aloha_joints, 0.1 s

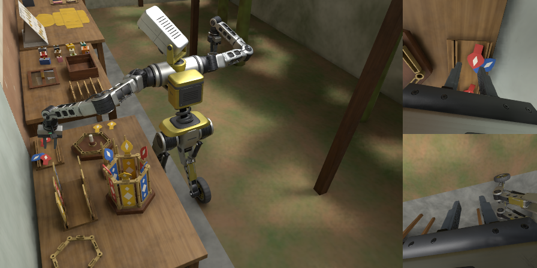R joints 58 83 -32 106 94 -116 -62, 345 -436 296, 0 0 -100, -100 9 0, 39. L joints 82 131 -103 85 91 -59 -58, 52 723 114, 7 22 -97, 21 95 23, 34. Torso joints 373. Base. Camera -1370 711 1233, 65 -42 -63, -50 -86 5
[1.428, 2.287, -1.804, 1.479, 1.584, -1.030, -1.014, 0.31, 1.021, 1.448, -0.565, 1.855, 1.643, -2.029, -1.090, 0.35, 0.373, 0.000, 0.000, 0.000]

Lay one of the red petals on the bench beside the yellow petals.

[1.460, 2.253, -1.854, 1.370, 1.590, -0.994, -1.071, 0.31, 1.021, 1.448, -0.565, 1.855, 1.643, -2.030, -1.090, 0.35, 0.373, 0.000, 0.000, 0.000]
